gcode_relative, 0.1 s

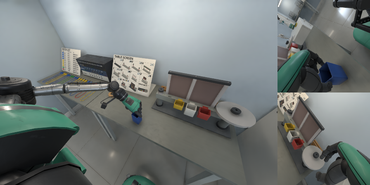R 494 -242 283, 14 9 -98, 82 55 17, 35, tips 15 22 125, 24 72 126, 6 72 125, -10 40 66, -21 39 59. L 405 272 75, 25 -6 -97, 11 99 -3, 29, tips 15 -16 124, 15 -77 125, 6 -44 69, -10 -40 61, -21 -39 56. Base. Head 32 34. Camera 137 47 549, 62 44 -65, 53 -85 -8

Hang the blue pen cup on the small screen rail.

T2 G91 G1 X0.0 Y0.0 Z0.0 A0.0 B0.0 C0.0 S14.8
T2 M100 (middle) 0.0 -0.1 -1.9
T2 M100 (ring) 0.1 -0.9 -2.5
